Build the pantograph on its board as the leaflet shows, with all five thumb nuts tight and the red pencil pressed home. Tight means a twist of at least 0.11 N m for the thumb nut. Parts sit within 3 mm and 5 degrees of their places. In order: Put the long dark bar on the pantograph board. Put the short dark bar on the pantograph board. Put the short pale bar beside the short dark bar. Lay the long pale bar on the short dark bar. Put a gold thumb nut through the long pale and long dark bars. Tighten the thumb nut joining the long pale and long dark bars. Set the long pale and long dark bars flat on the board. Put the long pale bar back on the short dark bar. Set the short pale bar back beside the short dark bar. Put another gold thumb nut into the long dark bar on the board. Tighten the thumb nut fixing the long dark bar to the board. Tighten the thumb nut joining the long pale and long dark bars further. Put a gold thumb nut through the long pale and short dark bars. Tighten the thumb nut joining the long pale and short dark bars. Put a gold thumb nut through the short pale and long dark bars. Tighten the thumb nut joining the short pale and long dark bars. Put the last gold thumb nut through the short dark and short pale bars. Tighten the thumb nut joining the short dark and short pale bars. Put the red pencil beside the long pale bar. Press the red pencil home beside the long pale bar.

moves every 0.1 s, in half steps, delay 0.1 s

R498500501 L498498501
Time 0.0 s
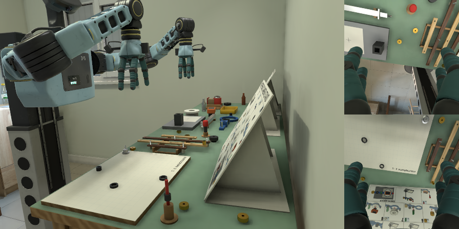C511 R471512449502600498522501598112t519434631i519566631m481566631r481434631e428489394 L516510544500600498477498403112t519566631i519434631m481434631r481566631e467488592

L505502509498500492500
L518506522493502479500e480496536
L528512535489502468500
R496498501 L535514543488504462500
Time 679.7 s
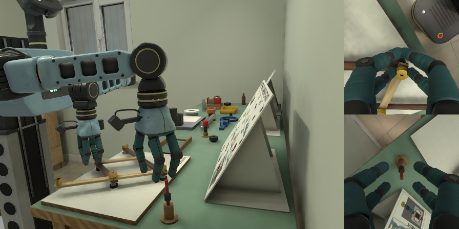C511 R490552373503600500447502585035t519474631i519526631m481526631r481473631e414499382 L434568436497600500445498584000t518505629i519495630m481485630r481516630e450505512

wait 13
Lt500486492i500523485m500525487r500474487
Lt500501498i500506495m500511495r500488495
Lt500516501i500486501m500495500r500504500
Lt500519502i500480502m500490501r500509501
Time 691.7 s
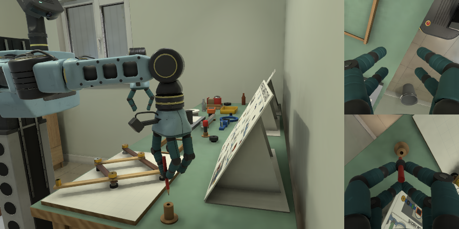C511 R499555378503600500446501584008t519487630i519511630m481505631r481495631e423500392 L465541519498600499400498497044t518530631i519470631m481470631r481530631e446496592

hold
R480486509
R463476516500502500500
R438474524502510499500
R421482530503518501500
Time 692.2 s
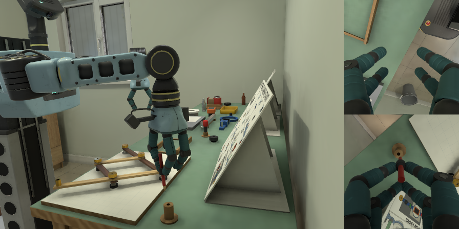C511 R496552379503600500447502585008t519487630i519511630m481505631r481495631e420500388 L465542519498600498400498497044t518530631i519470631m481470631r481530631e445496592

R412490533503526503500
R410494533501530504500
R411496531501530504500
R411498531503530503500
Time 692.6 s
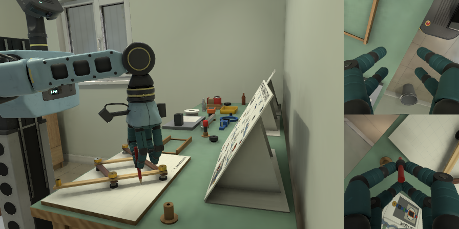C511 R482551384503600499460502591008t519487630i519511630m481505631r481495631e407501377 L465541519498600498400498497044t518530631i519470631m481470631r481530631e445496592

R411498531504530505500
R411498531504530505500
R411498531504530505500
R411496531504530505500
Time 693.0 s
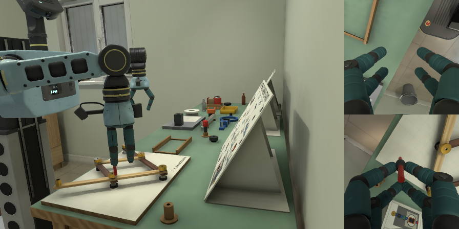C511 R467550389502600500476501597008t519487630i519511630m481505631r481495631e395502370 L465541519498600498400498497044t518530631i519470631m481470631r481530631e446496592

R411496531502530506500
R411498531502530506500
R413496530502530506500
R413496530501530504500
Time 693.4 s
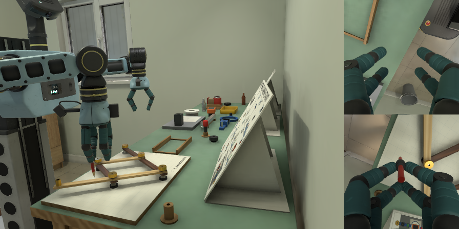C511 R453550393500600500493500600008t519487630i519511630m481505631r481495631e383501366 L465541519498600499400498497044t518530631i519470631m481470631r481530631e446496592

R413496530501532504500
R413498530501530504500
R412504535503522503500i500477487m500476485
R414510534
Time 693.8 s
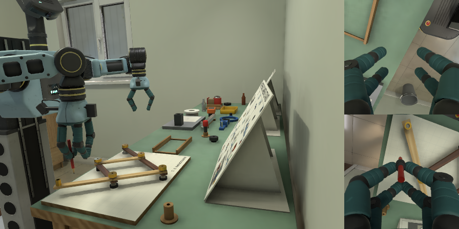C511 R439550398499600500511500599008t519487630i519511630m481505631r481495631e372500365 L465541519498600499400498497044t518530631i519470631m481470631r481530631e446496592

R430514529
R450514520
R472510511
hold
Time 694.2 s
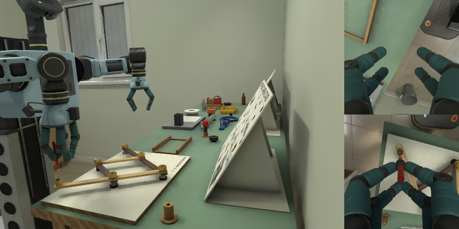C511 R428552402499600501514499599008t519487630i519511630m481505631r481495631e362498365 L465541519498600499400498497044t518530631i519470631m481470631r481530631e446496592

hold
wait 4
R500500500
hold
hold
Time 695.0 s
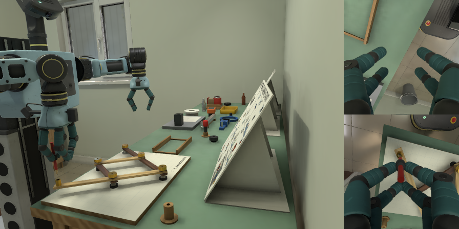C511 R427552402498600502514499599008t519487630i519511630m481505631r481495631e361498365 L465541519498600499400498497044t518530631i519470631m481470631r481530631e446496592

hold
R498506501
R498512501
R497514499
R497514499
